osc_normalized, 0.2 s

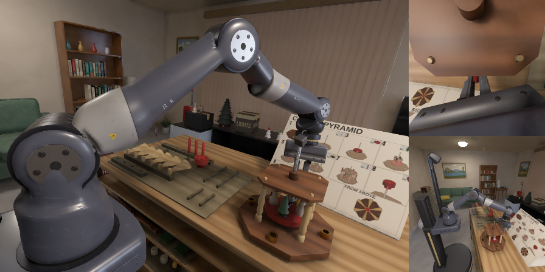R 591 -280 987, -12 -4 -99, -28 96 -1, 13. Base. Camera -52 -377 1287, 77 57 -30, 61 -79 7

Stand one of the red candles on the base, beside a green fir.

[0.000, 0.000, -0.020, 0.000, 0.000, 0.000, 0.83, 0.000, 0.000, 0.000]
